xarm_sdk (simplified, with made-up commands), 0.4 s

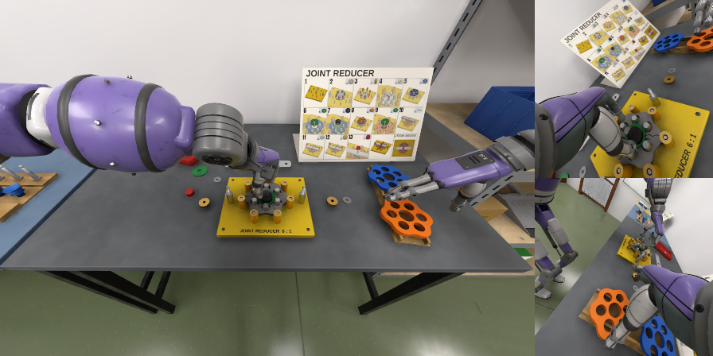R 425 -367 88, 0 -2 -100, 14 99 -2, 96, tips 15 -7 124, 27 143 98, 4 133 118, -10 35 63. L 486 3 84, 0 0 -100, -86 51 0, 27, tips 15 -17 124, 15 -76 125, 6 -43 75, -10 -41 66. Base. Head 0 45. Camera 182 0 417, 71 0 -71, 0 -100 0
right.set_servo_cartesian([425.0, -367.1, 88.1, -178.9, 0.3, 171.9])
right.set_gripper_position(850)
right.move_thumb(14.9, -7.5, 124.5)
right.move_index(26.9, 143.3, 97.5)
right.move_middle(4.1, 133.4, 117.6)
right.move_ring(-9.9, 34.6, 63.2)
left.set_servo_cartesian([486.3, 2.9, 84.1, 179.9, 0.0, -120.5])
left.set_gripper_position(239)
left.move_thumb(15.4, -17.5, 124.1)
left.move_index(15.0, -75.8, 124.8)
left.move_middle(6.2, -43.2, 74.6)
left.move_ring(-9.8, -40.7, 65.8)
base.move(0.0, 0.0, 0.0)
head.move(0.0, 45.0)

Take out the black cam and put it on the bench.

right.set_servo_cartesian([424.7, -366.9, 88.1, -178.9, 0.3, 171.9])
right.move_thumb(14.4, -8.1, 124.5)
right.move_index(27.0, 144.4, 96.0)
right.move_middle(4.1, 133.0, 118.0)
right.move_ring(-9.9, 35.1, 63.9)
left.set_servo_cartesian([486.0, 2.7, 52.9, 179.9, 0.1, -120.5])
left.move_thumb(15.3, -17.3, 124.1)
left.move_middle(6.2, -43.3, 74.0)
left.move_ring(-9.8, -40.6, 66.0)
head.move(0.1, 44.9)
